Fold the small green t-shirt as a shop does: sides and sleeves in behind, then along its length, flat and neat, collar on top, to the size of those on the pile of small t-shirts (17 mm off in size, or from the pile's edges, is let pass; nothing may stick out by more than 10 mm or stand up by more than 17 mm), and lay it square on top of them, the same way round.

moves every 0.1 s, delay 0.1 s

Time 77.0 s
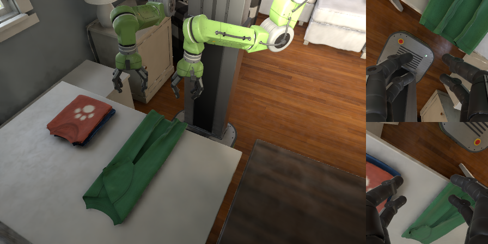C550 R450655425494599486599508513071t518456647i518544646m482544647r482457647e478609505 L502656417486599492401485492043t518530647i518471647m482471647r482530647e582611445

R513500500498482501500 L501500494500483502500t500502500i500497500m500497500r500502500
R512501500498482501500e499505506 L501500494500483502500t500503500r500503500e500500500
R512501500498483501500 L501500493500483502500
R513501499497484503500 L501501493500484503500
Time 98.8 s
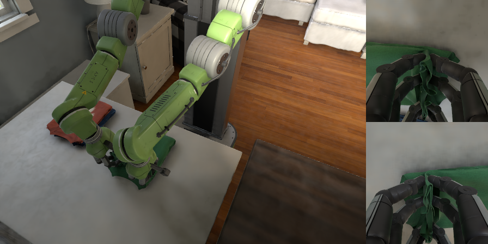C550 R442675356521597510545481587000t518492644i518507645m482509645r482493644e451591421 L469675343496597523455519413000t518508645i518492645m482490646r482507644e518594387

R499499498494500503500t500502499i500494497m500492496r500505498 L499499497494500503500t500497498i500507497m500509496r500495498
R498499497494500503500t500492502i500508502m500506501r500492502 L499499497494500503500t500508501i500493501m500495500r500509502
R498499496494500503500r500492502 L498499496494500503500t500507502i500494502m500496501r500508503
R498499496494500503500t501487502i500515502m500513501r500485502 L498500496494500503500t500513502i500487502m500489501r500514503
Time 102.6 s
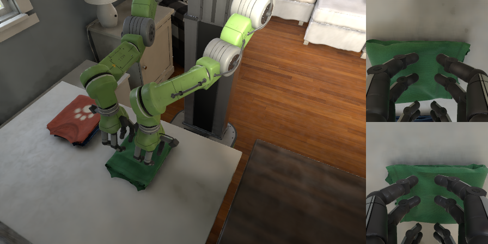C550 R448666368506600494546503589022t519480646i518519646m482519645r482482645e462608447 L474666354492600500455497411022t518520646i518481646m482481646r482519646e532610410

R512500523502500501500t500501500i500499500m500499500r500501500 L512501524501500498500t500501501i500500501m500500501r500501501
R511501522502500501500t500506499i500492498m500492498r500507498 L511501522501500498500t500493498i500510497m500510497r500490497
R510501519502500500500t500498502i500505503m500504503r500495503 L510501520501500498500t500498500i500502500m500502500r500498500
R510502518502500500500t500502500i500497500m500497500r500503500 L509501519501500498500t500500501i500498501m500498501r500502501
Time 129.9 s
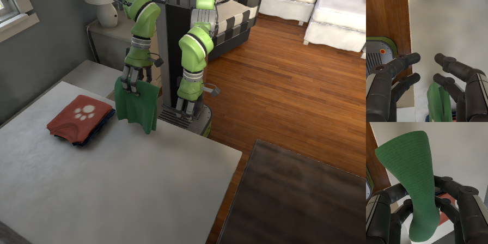C550 R459638400481591463451459423006t518487646i518509645m482510645r482489645e445597494 L505651385494599488455486412020t519518646i518482647m482481647r482518646e519611466

R497493498
R499497501
hold
hold
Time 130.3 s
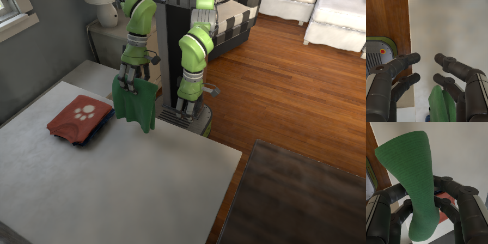C550 R458635399482592466450461423006t518487646i518509645m482510645r482489645e445595491 L505651385494599488455486412020t519518646i518482647m482481647r482518646e519611466

hold
hold
hold
hold
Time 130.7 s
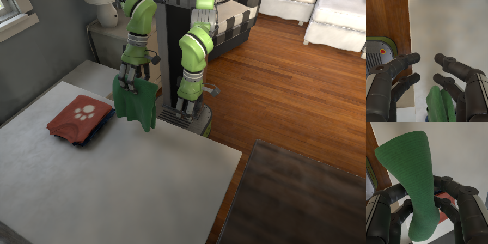C550 R458635399482592466450461423006t518487646i518509645m482510645r482489645e445595492 L505651385494599488455486412020t519518646i518482647m482481647r482518646e519611466

hold
hold
hold
hold
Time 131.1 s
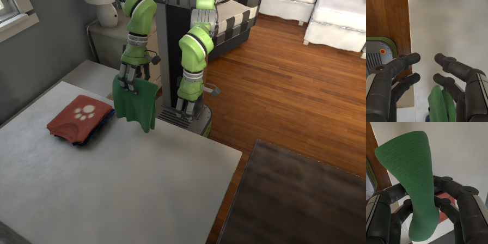C550 R458635399482592466450461423006t518487646i518509645m482510645r482489645e445595492 L505651385494599488455486412020t519518646i518482647m482481647r482518646e519611466

hold
hold
hold
hold
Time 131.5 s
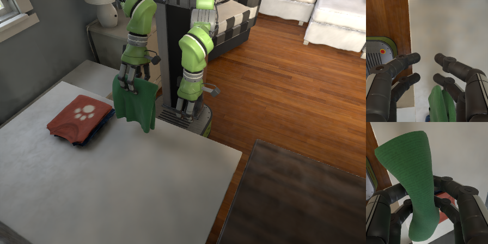C550 R458635399482592466450461423006t518487646i518509645m482510645r482489645e445595492 L505651385494599488455486412020t519518646i518482647m482481647r482518646e519611466

hold
hold
R497497500500506497500 L498499499
R496494499500511495500 L497499497
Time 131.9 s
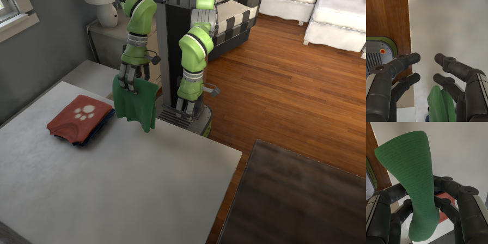C550 R458635399482592466450461423006t518487646i518509645m482510645r482489645e445595492 L505651385494599488455486412020t519518646i518482647m482481647r482518646e519611466

R495493498501513494500 L496499495
R495493498501513495500 L496499495
R495493498501513495500 L496499495
R495493499501513494500 L496498495
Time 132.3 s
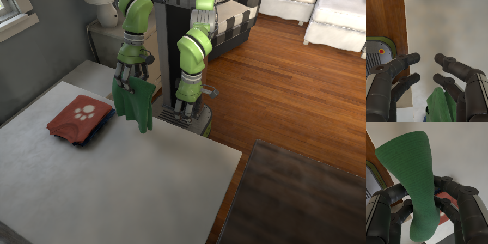C550 R456632398483594469434466432006t518487646i518509645m482510645r482489645e445593488 L504651383494599488455487412020t519518646i518482647m482481647r482518646e519610464

R495493499501514494500 L495498495
R495493499500514495500 L494498495
R495494499500513495500 L494498494
R494494499500513494500 L495498493
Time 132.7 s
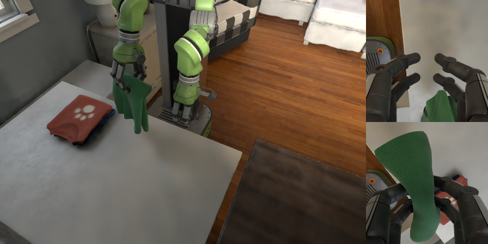C550 R454630397485595474420473447006t518487646i518509645m482510645r482489645e444591485 L502651380494599488455487412020t519518646i518482647m482481647r482518646e518610461

R494495499501513494500 L494499493
R494496499501513495500 L493498493499500500500
R493496499500513495500 L493498494
R493496500500514495500 L493498494
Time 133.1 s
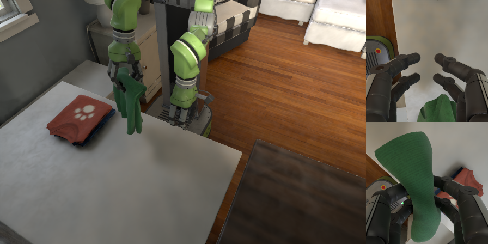C550 R452628396488597477410480463006t518487646i518509645m482510645r482489645e443590482 L499651376494599488455486412020t519518646i518482647m482481647r482518646e517609457

R493496500500514496500 L493498494
R493497500500514497500 L493498493
R493497500500514497500 L493498494
R493497501500514497500 L492498494
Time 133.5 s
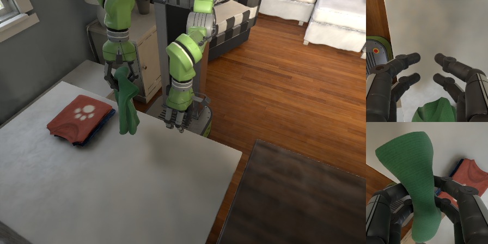C550 R449627395489597479403485482006t518487646i518509645m482510645r482490645e442589481 L496650373494599488455486412020t519518646i518482647m482481647r482518646e516609454

R493497501500513497500 L491499495
R492498500500513497500 L491499496
R491497500500514497500 L491498497
R491497501500514497500 L491498497
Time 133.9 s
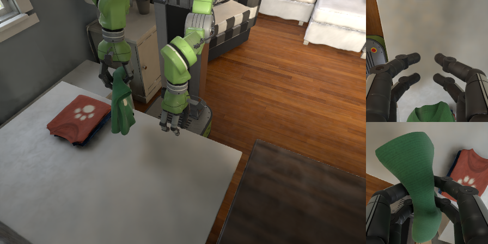C550 R447626395490598482401490501006t518487646i518509645m482510645r482490645e441589479 L493650370494599488455486412020t519518646i518482647m482481647r482518646e514608451

R492497501500514497500 L491499498
R492498501500514496500 L491499499
R491498501500514497500 L490499500499500500500
R490498501500514497500 L490499501
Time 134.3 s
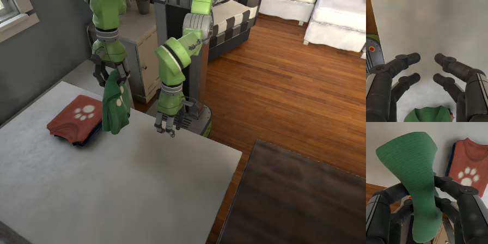C550 R443626395491598484402494521006t518487646i518509645m482510645r482490645e439588477 L489650369494599488455486412020t519518646i518482647m482481647r482518646e513607449

R490498501500514497500 L490499501
R490498500500514497500 L490498500499500501500
R490498500500514497500 L489499500
R491499501500514497500i500480490 L488499500
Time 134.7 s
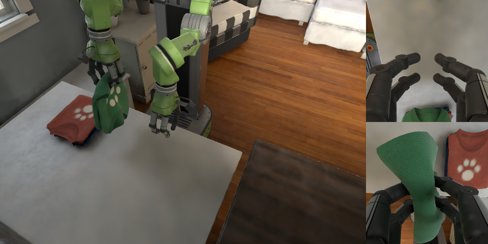C550 R439625394492599486409498541006t518487646i518509645m482510645r482490645e438588476 L485650369493599487455485412020t519518646i518482647m482481647r482518646e511607449

R490499501499514497500 L488499501499500500500
R490499501499514497500 L489499501
R490499501499514497500 L489499501
R490499501498514498500 L488499501499500501500
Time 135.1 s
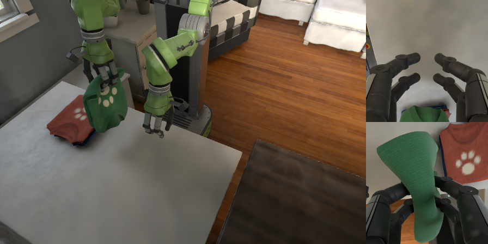C550 R435625394494599487419503558006t518487646i518509645m482510645r482490645e436589475 L480650368493599486455484412020t519518646i518482647m482481647r482518646e510607448

R489499501498514498500 L488499501
R489499501498514498500 L489499501
R489499501497514498500 L489499501499500500500
R489499501497514498500 L488500501
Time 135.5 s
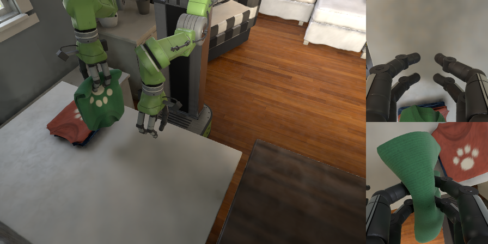C550 R431625394494599486432507573006t518487646i518509645m482510645r482490645e434590475 L475650368492599485455483412020t519518646i518482647m482481647r482518646e508607447

R489499502497514498500 L488499501
R489499501497514498500 L488499501
R488500501498514499500 L489499501499500501500
R488499501498513499500 L489500501
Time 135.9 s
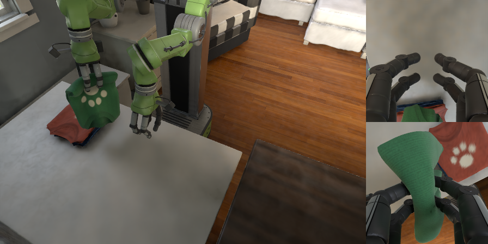C550 R426625394494598483449512585005t518487646i518508645m482510645r482490645e432592476 L470650368493598484456483412020t519518646i518482647m482481647r482518646e506607446

R488499501497513498500 L489500501
R488499501497514498500 L488499501
R487499502497514498500 L488499502499500500500
R487499501497514498500 L489500502
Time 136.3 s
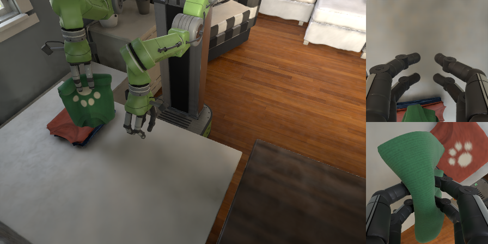C550 R421625393493598481467516593005t518487646i518508645m482510645r482490645e430594477 L466650368492598484456482412020t519518646i518482647m482481647r482518646e504606446

R486499501498514498500 L490500502
R486499501498514498500 L489499501499500501500
R487499501497514499500 L489499501
R487500501497514499500 L490499501
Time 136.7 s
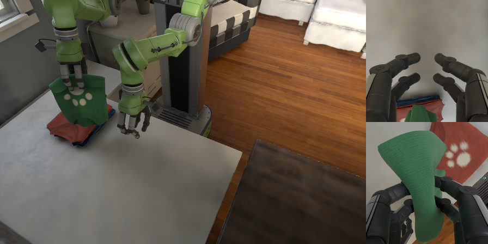C550 R415625393492597479487520597005t518487646i518508645m482510645r482490645e428595477 L461651368492598483456481412020t519518646i518482647m482481647r482518646e502606445

R486499502494513499500 L491500502
R485500502492511499500t501515493 L491500502
R485502502491510499500 L491500502
R484502502490511499500 L491499501
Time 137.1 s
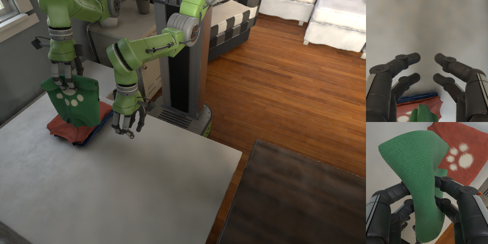C550 R409626393489596473505527596005t518487646i518508645m482510645r482490645e426598479 L457651368491598482456480413020t519518646i518482647m482481647r482518646e500606445

R484503502490511499500 L492499501499500500500
R483503502490511500500 L492499501
R483504501490510500500 L493500502
R483504501490510500500 L493500502
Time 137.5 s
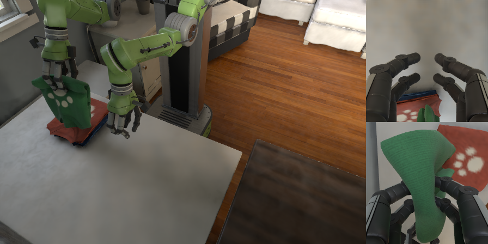C550 R402627393485591462520540589005t518487646i518508644m482510645r482490645e425604485 L453651368492598482456480413020t519518646i518482647m482481647r482518646e498605444

R483505502490511499500 L494500501
R484504502491510499500 L494500501499500501500
R490503501494506500500
R497500501
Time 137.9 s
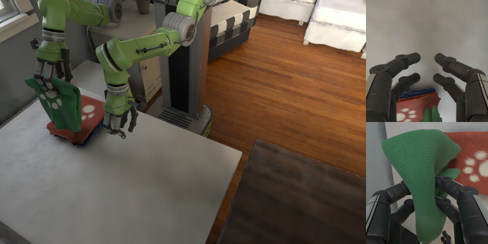C550 R394629393480586453533551579005t518487646i518508644m482510645r482490645e424609490 L450651368491598481456479413020t519518646i518482647m482481647r482518646e497605444

hold
hold
hold
R500499501
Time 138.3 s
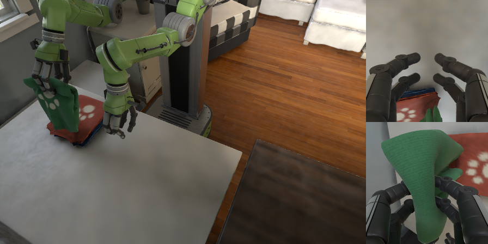C550 R394629393479585451534553577005t518487646i518508644m482510645r482490645e424609491 L450651368491598481456479413020t519518646i518482647m482481647r482518646e497605444

hold
hold
hold
hold
